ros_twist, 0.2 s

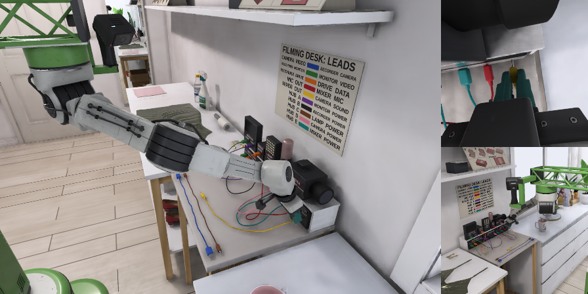R 941 -260 851, 42 0 -91, 0 -100 0, 11. Base. Camera 473 -799 1492, 30 82 -48, 94 -35 -1

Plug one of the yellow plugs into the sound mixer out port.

twist: {linear: {x: 0.017, y: 0.002, z: -0.002}, angular: {x: 0.00, y: 0.00, z: 0.00}}
gripper: {position: 0.000}
cmd_vel: {linear: {x: 0.000, y: 0.000}, angular: {z: 0.00}}
